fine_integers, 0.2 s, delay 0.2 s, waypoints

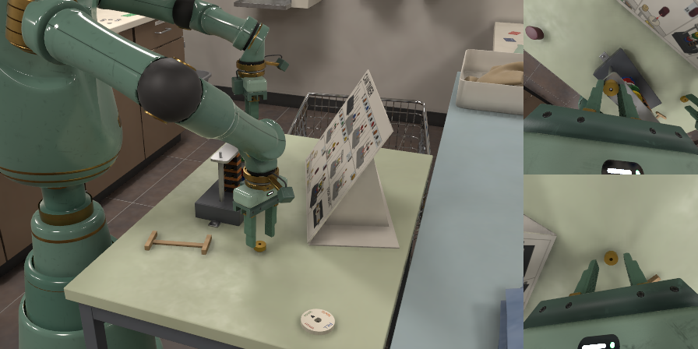R 412 -317 36, 0 0 -100, -83 -55 0, 46. L 462 -3 164, 1 0 -100, 4 -100 0, 26. Base. Camera 189 -1278 662, 20 87 -44, 97 -23 0
41245,-31652,3647,27687,-14831,-63,4579,46249,-269,16355,-31406,-606,-138,2573,0,0,0

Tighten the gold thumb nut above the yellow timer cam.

41253,-31650,3644,27593,-15000,-24,4579,46183,-266,16309,-31410,93,-151,82,11,-6,-3
